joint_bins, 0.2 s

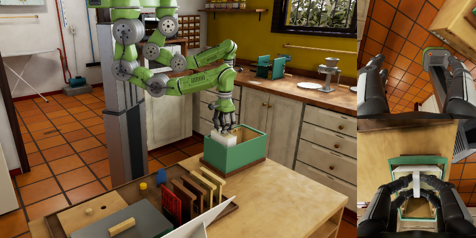R joints -11 -11 64 55 48 -135 -87, 509 -121 203, 3 -3 -100, -85 53 -4, 7, tips 18 -12 146, 18 12 146, -18 12 146, -18 -11 146. L joints 27 -37 89 60 60 -148 123, 395 355 256, 0 0 -100, 0 -100 0, 126, tips 18 74 147, 18 -74 147, -18 -74 147, -18 74 147. Torso joints 847. Base. Camera 787 -1255 725, -38 85 -38, 92 40 -1

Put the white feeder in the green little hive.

128 129 125 129 125 132 126 0 128 128 128 128 128 128 128 128 128 128 128 128 128 128 128 128 128 128 128 255 128 128 128 128 128 128 128 128 128 128 128 128 128 128 128 128
